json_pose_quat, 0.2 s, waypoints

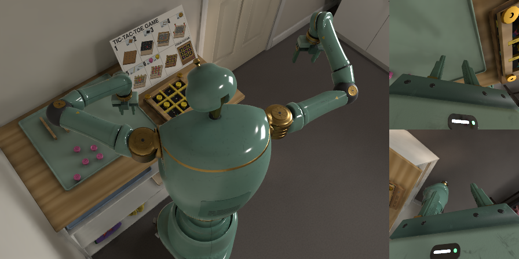R 405 -510 294, 1 0 -100, -17 -99 0, 75. L 420 279 89, 0 -1 -100, -16 -99 1, 41. Base. Camera -499 257 1386, 50 -17 -85, -23 -97 5
{"right": {"position": [0.405, -0.510, 0.294], "rotation": [0.001, -0.996, 0.085, -0.003], "gripper": 0.075}, "left": {"position": [0.420, 0.279, 0.089], "rotation": [0.005, 0.997, -0.080, 0.001], "gripper": 0.041}, "base": [0.000, 0.000, 0.000]}

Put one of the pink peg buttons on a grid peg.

{"left": {"position": [0.400, 0.327, 0.087], "rotation": [0.003, 0.998, -0.070, -0.001]}}
